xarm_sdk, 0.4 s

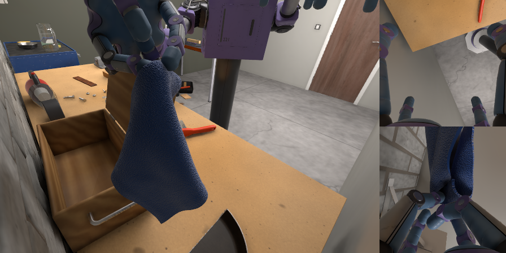R 953 -349 413, 85 41 -33, -25 87 43, 2, tips 0 -8 178, -23 0 138, -1 14 180, -50 0 179. L 685 -7 500, 0 0 -100, -44 -90 0, 195, tips 0 110 179, 110 0 179, 0 -110 179, -110 0 179. Camera 1196 -324 478, -84 7 -54, 5 100 5
right.set_servo_cartesian([952.5, -348.8, 413.2, 127.5, 57.3, 148.5])
right.set_gripper_position(10)
right.move_thumb(0.0, -8.4, 177.5)
right.move_index(-22.5, 0.1, 137.6)
right.move_middle(-0.7, 13.5, 179.7)
right.move_ring(-50.1, 0.0, 178.8)
left.set_servo_cartesian([684.8, -6.8, 500.1, -180.0, 0.2, -26.0])
left.set_gripper_position(850)
left.move_thumb(0.0, 109.8, 178.8)
left.move_index(109.9, 0.0, 178.8)
left.move_middle(0.0, -109.9, 178.8)
left.move_ring(-109.9, 0.0, 178.8)

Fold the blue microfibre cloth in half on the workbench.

right.set_servo_cartesian([942.0, -270.1, 391.0, 155.7, 57.9, 178.7])
right.set_gripper_position(0)
right.move_thumb(0.0, -2.7, 175.1)
right.move_index(-22.8, 0.1, 137.3)
right.move_middle(-0.4, 4.0, 174.2)
right.move_ring(-50.0, 0.0, 178.9)
left.set_servo_cartesian([685.0, -6.9, 500.3, -180.0, 0.1, -26.0])
